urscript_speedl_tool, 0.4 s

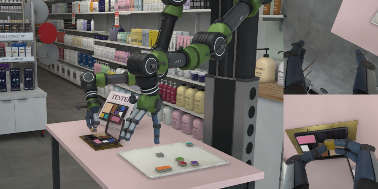R -226 522 1807, 0 100 0, -42 0 91, 17, tips 0 -17 129, 12 16 131, -12 16 131. L 4 374 1201, -21 95 -21, 68 30 67, 126, tips 0 75 145, 12 -74 147, -12 -74 147. Base. Camera 1439, 0 19 98, 100 -1 0

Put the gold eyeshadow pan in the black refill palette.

speedl(in_tool([0.013, 0.048, 0.043, 0.02, 0.00, -0.06]), a=5) # right
rq_move(251) # right
set_thumb([0.000, 0.000, 0.000]) # right
set_index([0.000, 0.000, 0.000]) # right
set_middle([0.000, 0.000, 0.000]) # right
speedl(in_tool([0.001, 0.000, 0.000, 0.00, 0.00, 0.00]), a=5) # left
rq_move(0) # left
set_thumb([0.000, 0.000, 0.000]) # left
set_index([0.000, 0.000, 0.000]) # left
set_middle([0.000, 0.000, 0.000]) # left
set_base([0.000, 0.000, 0.000])
